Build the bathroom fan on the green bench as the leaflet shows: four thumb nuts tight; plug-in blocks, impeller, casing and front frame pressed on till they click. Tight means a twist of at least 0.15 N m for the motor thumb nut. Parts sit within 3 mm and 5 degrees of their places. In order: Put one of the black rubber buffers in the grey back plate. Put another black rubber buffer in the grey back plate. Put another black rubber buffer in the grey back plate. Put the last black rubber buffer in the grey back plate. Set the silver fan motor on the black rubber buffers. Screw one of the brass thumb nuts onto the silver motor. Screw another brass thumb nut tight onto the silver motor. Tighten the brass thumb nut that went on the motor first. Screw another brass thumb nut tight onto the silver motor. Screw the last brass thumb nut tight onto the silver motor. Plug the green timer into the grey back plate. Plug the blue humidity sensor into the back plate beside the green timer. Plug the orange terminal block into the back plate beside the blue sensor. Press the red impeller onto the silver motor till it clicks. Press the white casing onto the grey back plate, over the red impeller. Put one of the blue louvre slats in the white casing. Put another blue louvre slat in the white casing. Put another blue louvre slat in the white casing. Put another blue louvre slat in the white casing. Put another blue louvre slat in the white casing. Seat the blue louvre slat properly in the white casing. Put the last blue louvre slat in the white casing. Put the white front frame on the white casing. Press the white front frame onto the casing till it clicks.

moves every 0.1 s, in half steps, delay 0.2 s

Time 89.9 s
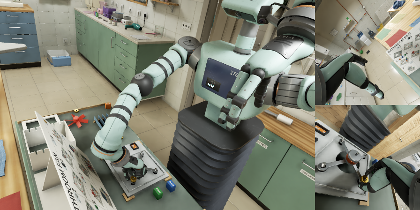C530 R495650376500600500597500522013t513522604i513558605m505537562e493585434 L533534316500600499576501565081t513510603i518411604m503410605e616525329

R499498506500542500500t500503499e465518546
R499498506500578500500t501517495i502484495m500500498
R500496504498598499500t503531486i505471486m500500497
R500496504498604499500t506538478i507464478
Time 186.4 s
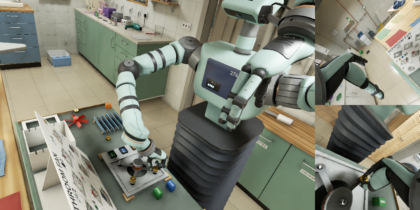C530 R515650390499600500599501510007t512525604i514552605m506537561e477577450 L533534316500600499576501565081t513510603i518411604m503410605e616525329

R495496502498576499500t503521492i504477490
R495496502498568499500t503515495i503482493m500500497
R497498503500562500500t502510497i502486495e494440493
R496498505500554500500t500507498i501489497m500500498
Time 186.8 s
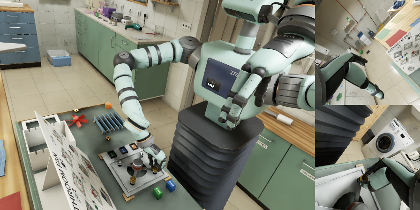C530 R515650390499600500587501450006t513526604i513553605m506537557e471572460 L533534316500600499576501565081t513510603i518411604m503410605e616525329

R497496507498546499500t500505498i500491497m500500498e503452484
R499498506500544500500t500506498i501489497e489524530
R499498506500552500500t500509497i502485495m500501498
R495496507497558501500t502516495i503480492m500501499
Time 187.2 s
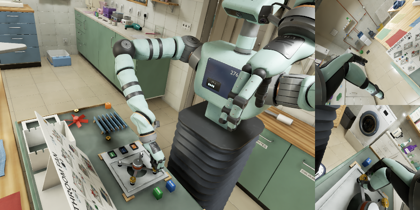C530 R514650390499600500559500420007t514526604i513554606m506537554e471560457 L533534315500600499576501565081t513510603i518411604m503410605e616525329

R495498507497560501500t503523491i505474488
R495498507499560502500i506473487
R497496507499560502500i505474488
R497496507499560502500t501519492
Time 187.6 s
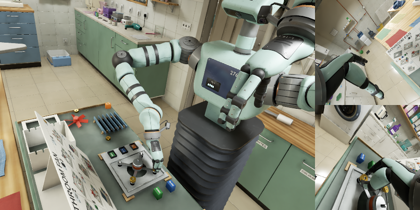C530 R514650390500600500523500403006t514527604i513554606m506538553e469577468 L533534316500600499576501565081t513510603i518411604m503410605e616525329

R497498507499560502500t500517493i504477490
R499498508499560502500t500514495i504479492e522542485
R499496508499562502500t500513495i502480492e525542478
R501498507499568502500t500514495i499478491e534550473
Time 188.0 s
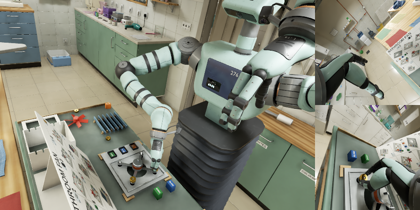C530 R514650390500600501478501402006t515527603i514554606m506538553e473589470 L533534315500600500576501565081t513510603i518411604m503410605e616525329

R504498506499574502500t503521491i499472486
R504496506501580503500t502521492i500473487
R502498505501586503500t503519493i501475489e568566460
R502496505499574502500t502517493i502477490
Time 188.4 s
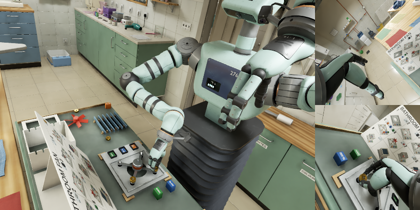C530 R514650391501600500433500425006t513527603i517553606m506538553e480599465 L533534315500600499576501565081t513510603i518411604m503410605e616525329

R502496505499540502500t501516495i503480492
Rt499514495i503482493
Rt499513496i501483493
Ri498483493
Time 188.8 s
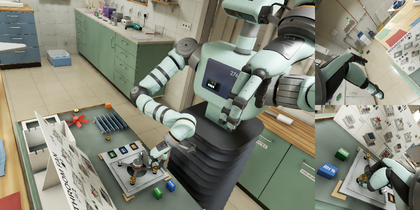C530 R514650391500600499406500466007t516526604i515553606m506538553e491611459 L533534315500600500576501565081t513510603i518411604m503410605e616525329

R503498503502496501500t500508498i501490497
R503498503502490501500t500502500i501498500
R503498503500472500500t500499500i502501500
R501498503500440500500i501501500
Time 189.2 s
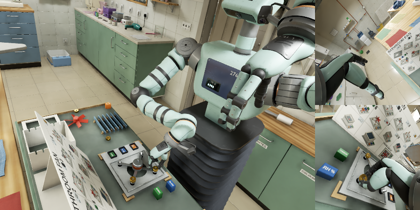C530 R514650391500600500406500466007t515525604i513553605m506538553e492611459 L533534315500600499576501565081t513510603i518411604m503410605e616525329

R501498503500414500500t499498500i501501500e428428530
R499496502500402500500t500497500i501501500
R499496502501400498500t500497500i502501500
R501496503501402498500i502501499e452422536
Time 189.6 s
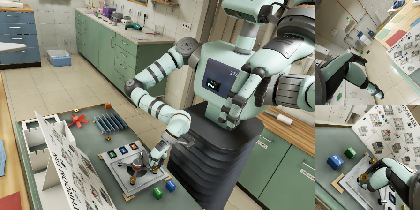C530 R515650391499600500427499431011t515524604i515557606m506538553e482601463 L533534316500600499576501565081t513510603i518411604m503410605e616526329

R501496503501402498500
R501496503501400498500t500499500
R499496502500412496500
R498494499500440496500
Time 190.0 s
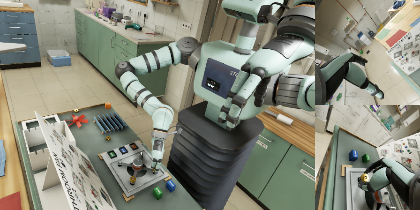C530 R515650391498600501494501400014t515521604i517559605m506538553e471585469 L533534316500600499576501565081t513510603i518411604m503410605e616525329

R498494499499460497500e498434464
R501496503500468500500i499500500m500500501
R503496503501470498500t499499500i498500500m500499504
R501496503503470499500t498499500i497500500m500498506e522428440
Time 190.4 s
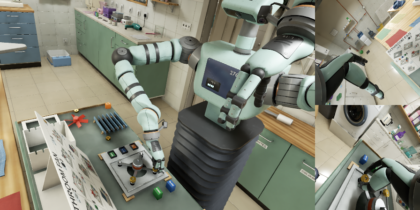C530 R515650391499600500540500408015t515521604i517559605m506538553e469569464 L533534316500600499576501565081t513510603i518411604m503410605e616525329

R497498501502468501500i497500500m500499506e519454456
R500498500499454502500m500500505
R504498502499438502500
R501496507501426498500i499500500
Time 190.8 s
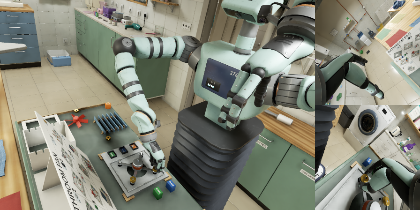C530 R514650391499600500563501422015t513520604i514559605m506536559e472557454 L533534316500600499576501565081t513510603i518411604m503410605e616525329

R499496506501414498500
R503496503501406498500m499500501
R504496500500404500500
R504498500502406501500m500500501e542510429
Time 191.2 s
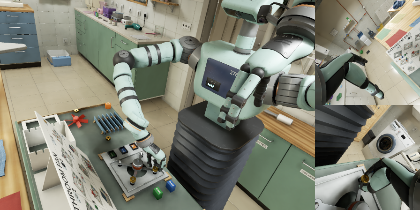C530 R514650391499600500591501458015t513520604i513559605m506537561e472574458 L533534316500600499576501565081t513510603i518411604m503410605e616525329

R502498501502418501500
R501498503501438503500
R501498503501468503500
R500498504501490503500
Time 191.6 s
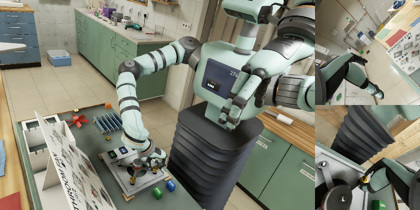C530 R515650391501600500594499533015t513520604i513559605m505536562e480577445 L533534315500600499576501565081t513510603i518411604m503410605e616526329

hold
hold
R500498500500502500500t500503500i500496500
R500498500500506500500t500504500i500495500
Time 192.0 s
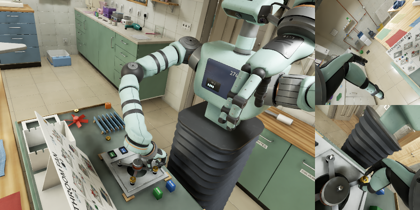C530 R515650391500600500589500546015t513520604i513559605m506537562e482577442 L533534316500600499576501565081t513510603i518411604m503410605e616525329

R501496503500512500500i500495500
R501496503499524502500t499503500i500496500
R499498502497552501500t500502500i501496499e476496531
R499498502498576499500t501518494i503481493m500500498
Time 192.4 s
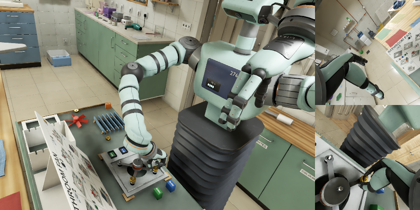C530 R515650390500600500591500542010t513523604i513555605m506537562e482578443 L533534315500600499576501565081t513510603i518411604m503410605e616526329

R497498501498586499500t504533485i506468483m500500497
R496496500498588499500t506538478i508463476
R496496500498582499500t506536480i508464477m500500497e472472544
R497496503498576499500t506535481i508464478
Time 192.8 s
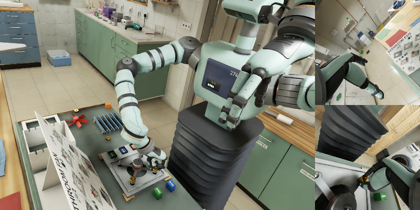C530 R515650390499600500600501502007t512525604i513552605m506537561e475576453 L533534316500600499576501565081t513510603i518411604m503410605e616525329

R497496503498568499500t505532484i507467481m500500497
R495498502498562499500t504527488i506471486
R495496502500548500500t502521492i504477490m500500497
R496496505500536500500t500516495i503482493
